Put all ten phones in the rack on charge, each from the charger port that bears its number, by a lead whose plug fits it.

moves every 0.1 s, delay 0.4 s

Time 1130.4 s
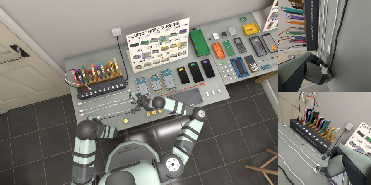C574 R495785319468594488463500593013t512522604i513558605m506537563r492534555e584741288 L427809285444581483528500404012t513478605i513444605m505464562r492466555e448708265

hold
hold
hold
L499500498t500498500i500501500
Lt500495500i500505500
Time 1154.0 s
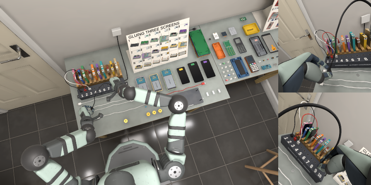C574 R465761335479598494461497592001t513529605i513547606m506538553r492536547e548704295 L437769302525588541580506440005t512473604i514450606m506462552r491463546e412681240

R478497519499501503500 L502513510503496496500
R479497518499501503500 L503513511503496496500
R480497517 L503512510503496497500
R482497515500501502500 L504510509503496497500
R485498511500501502500 L503508507502497498500
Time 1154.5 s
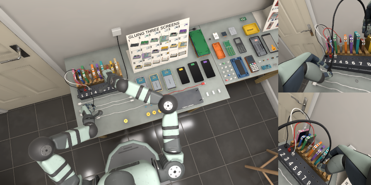C574 R455759344474596493462497592001t513529605i513547606m506538553r492536547e539704295 L437776307528583548585503447004t513473605i514450606m506462552r491463546e412686246

R490499508 L502505505502498499500
R495499504500500501500 L501502502501499499500
hold
hold
R501499498
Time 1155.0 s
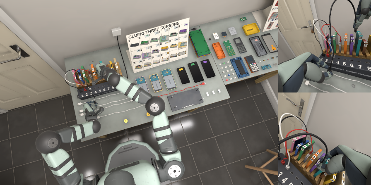C574 R445758352471595491463497593001t513529605i513547606m506538553r492536547e525707293 L438781312529579554588501452004t513473605i514450606m506462552r491463546e415692252

hold
hold
L501499499
R502499498 L502499499
hold
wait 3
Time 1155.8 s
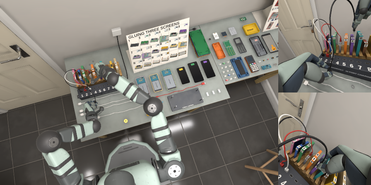C574 R444758353470595491463497593001t513529605i513547606m506538553r492536547e523708292 L438782313529579554588500453004t513473605i514450606m506462552r491463546e415693252

B503500500
B513499500
B524499500
B531499500
Lt500489497 B530499500
B521499500
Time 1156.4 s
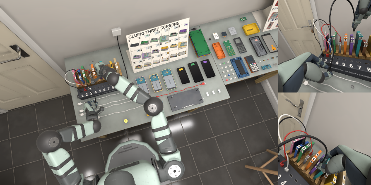C574 R445757353470595492463497593001t513529605i513547606m506538553r492536547e523708293 L438781313529579555588500453004t513473605i514450606m506462552r491463546e416693253

Rt501511496i502491497r500501500
hold
hold
hold
hold
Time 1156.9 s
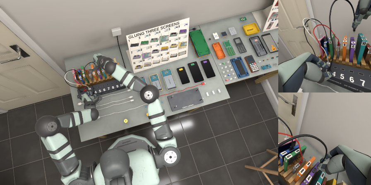C574 R441759368471595491463498593001t513529605i513547606m506538553r492536547e520708305 L434783328529579554588499453004t512473605i514449606m506462552r491463546e412693265

R499504503
L500500500
hold
hold
hold
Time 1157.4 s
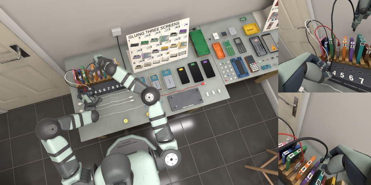C574 R441758366470595491463497593001t513529604i514548606m506538553r492536547e520708305 L435782326529579554588500453004t512473605i514449606m506462552r491463546e412693265

hold
hold
hold
hold
R501500498
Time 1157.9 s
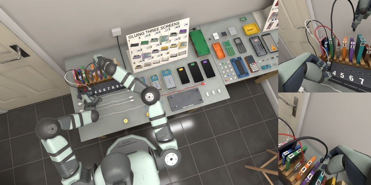C574 R441758366470595491463497593001t513529604i514548606m506538553r492536547e520708305 L435782326529579554588500453004t512473605i514449606m506462552r491463546e412693265

R501502499501501501500
R501505499
R501506499501502501500 Lt503490497
R501507499502502502500
R501507499502502502500
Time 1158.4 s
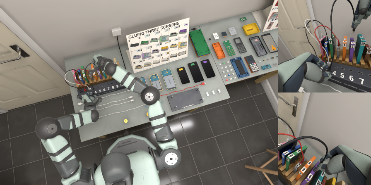C574 R441759366470595492464496593001t513529604i514548606m506538553r492536547e520708306 L435782326529579554588500453004t512473605i514449606m506462552r491463546e412693265

R501508499502502502500t503510497i501490496
R501508499502502502500
R501508500502502502500
R502507500501502502500 Lt500490497
R501506499501502501500
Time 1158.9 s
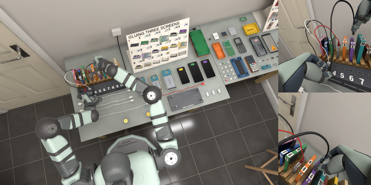C574 R441762366468594495466493594001t513529604i514548606m506538553r492536547e522710307 L435782326529579554588500453004t514473605i514449606m506462552r491463546e412693265

R501504499
hold
hold
hold
hold
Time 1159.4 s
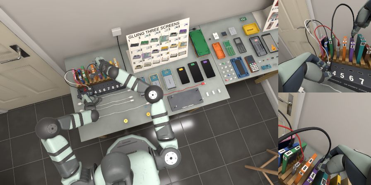C574 R441766367465594499470490595001t514529605i514548606m506538553r492536547e524712308 L435782326529579554588500453004t513473605i514449606m506462552r491463546e412693265

hold
Rt500510497i501490497
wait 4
R501499499500500501500
R501499500499499502500
R501500500498499502500
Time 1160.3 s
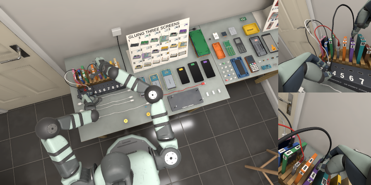C574 R441766367465594499470490595001t513529604i513548606m506538553r492536547e524712308 L435782326529579554588500453004t513473605i514449606m506462552r491463546e412693265

R502500500498499502500
R502500499498499503500
R502500499498499503500
R501500499498499502500
R501500499498499502500
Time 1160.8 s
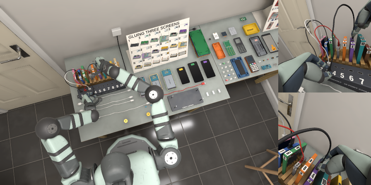C574 R441766367463593496469491595001t513529604i513548606m506538553r492536547e525713308 L435782326529579554588500453004t513473605i514449606m506462552r491463546e412693265

R500499498
hold
hold
R501499499
hold
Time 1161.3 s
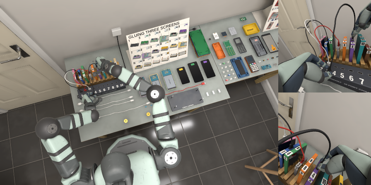C574 R441767367459591493468493594001t513529604i513548606m506538553r492536547e527714309 L435782326529579554588500453004t513473605i514449606m506462552r491463546e412693265

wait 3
R501500498
R501501498
R501501499
R501501499
R501501499
hold
R501502499
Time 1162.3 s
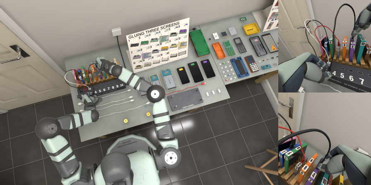C574 R441767367459591493468493594001t513529604i513548606m506538553r492536547e527714309 L435782326529579554588500453004t513473605i514449606m506462552r491463546e412693265

hold
R501499499
hold
hold
hold
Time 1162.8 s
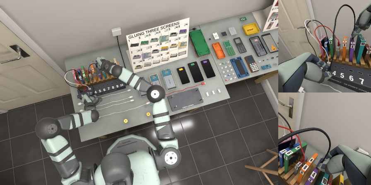C574 R442767367459591493468493594001t513529604i513548606m506538553r492536547e527715309 L435782326529579554588500453004t513473605i514449606m506462552r491463546e412693265

hold
hold
Rt500510497i502488496
Rt500513496i502485495
R500500498i503485494
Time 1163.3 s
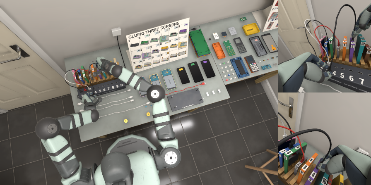C574 R442767367459591493468493594001t513529604i513548606m506538553r492536547e527715309 L435782326529579554588500453004t513473605i514449606m506462552r491463546e412693265

R500501498t501514495
hold
hold
R500501498 Lt500490497
hold
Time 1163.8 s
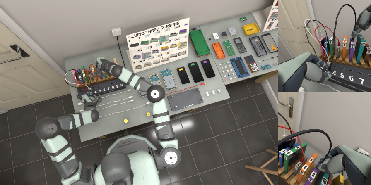C574 R442767367459591493468493594001t512529605i513547606m506538553r492536547e527715309 L435782326529579554588500453004t513473605i514449606m506462552r491463546e412693265

hold
R500501499t503514495
hold
hold
hold
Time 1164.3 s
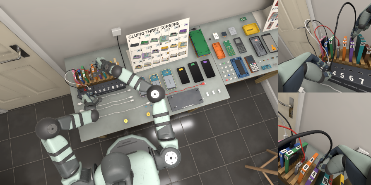C574 R441767367459591493468493594001t511529604i515547606m506538553r492536547e527715309 L435782326529579554588500453004t512473604i514449606m506462552r491463546e412693265

Rt504514495
hold
hold
hold
hold
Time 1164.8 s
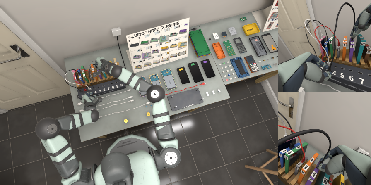C574 R441767367459591493468493594001t512529604i515547606m506538553r492536547e527715309 L435782326529579554588500453004t512473604i514449606m506462552r491463546e412693265

hold
hold
Rt503518493i501482492
R500501499t504519493i502481492
R500502499i501480491
Rt504519493
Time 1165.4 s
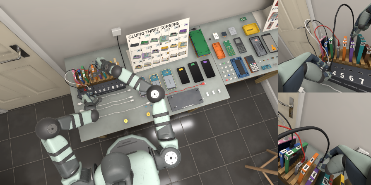C574 R441768367459591493468493594001t513529604i515547606m506538553r492536547e527715309 L435782326529579554588500453004t512473604i514449606m506462552r491463546e412693265

R501503498
hold
hold
R501503498
hold
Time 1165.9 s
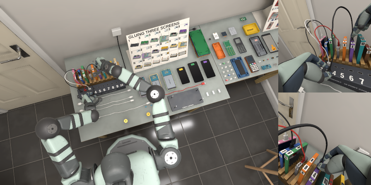C574 R441768367459591493468493594000t515530604i514547606m506538553r492536547e527715309 L435782326529579554588500453004t512473604i514449606m506462552r491463546e412693265

Rt501519493
hold
hold
R501504498t501524489i504474487
R501505498t502527487i505472484
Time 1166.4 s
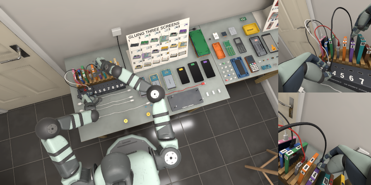C574 R441768367459591493468493594000t515530604i514548606m506538553r492536547e527715309 L435782326529579554588500453004t512473604i514449606m506462552r491463546e412693265

R501506498
R501507498
hold
R501507498
R501508498
hold
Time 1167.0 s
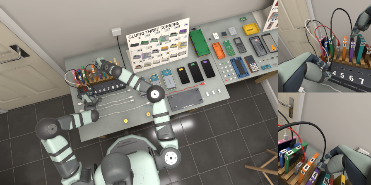C574 R441768367459591493468493594000t515531604i514547606m506538553r492536547e527715309 L435782326529579554588500453004t512473604i514449606m506462552r491463546e412693265

Lt502490497
R501508498
Rt501526488i506471484
R502508498
R502508498
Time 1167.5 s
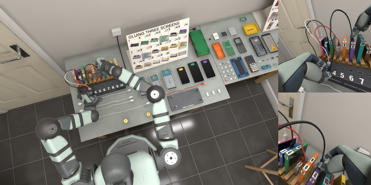C574 R441768367458591493468492594000t515531604i514548606m506538553r492536547e527716309 L435782326529579554588500453004t512473604i514449606m506462552r491463546e412693265

Rt499526488
hold
hold
hold
hold
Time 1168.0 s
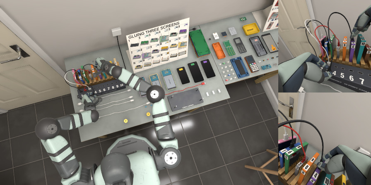C574 R441769367458591493468492594000t516531604i513548606m506538553r492536547e527716309 L435782326529579554588500453004t513473605i514449606m506462552r491463546e412693265

hold
R503506498t499524489i506472485
R503505498
R503505499
R503505499t498523490i505473486
R503505498
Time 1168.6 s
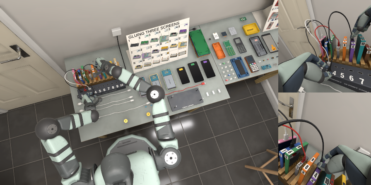C574 R441769367459591493468492594000t515531604i513548606m506538553r492536547e527716309 L435782326529579554588500453004t513473605i514449606m506462552r491463546e412693265

R503504498
R503504499
R503504499
R503504499
R503504498
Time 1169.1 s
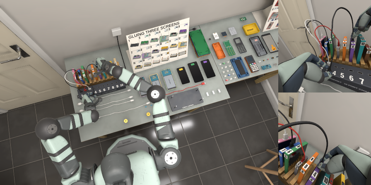C574 R442769367459591493468493594000t513531604i514548606m506538553r492536547e527716309 L435782326529579554588500453004t513473605i514449606m506462552r491463546e412693265

hold
hold
hold
R502503499
hold
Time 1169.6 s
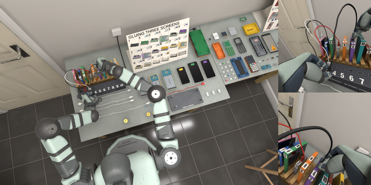C574 R442769367459591493468493595000t513530604i514548606m506538553r492536547e528715310 L435782326529579554588500453004t513473605i514449606m506462552r491463546e412693265

hold
Rt501525488i505472484
R502505498t502528486i506469482
R502506498i506469481
R502507498t501529485
hold
R501507498t501528486
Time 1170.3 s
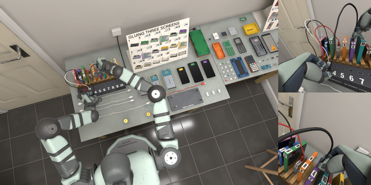C574 R442769367459591493468493595000t513530604i514547606m506538553r492536547e528715310 L435782326529579554588500453004t513473605i514449606m506462552r491463546e412693265

R501508498
hold
R502508498
R502509498
hold
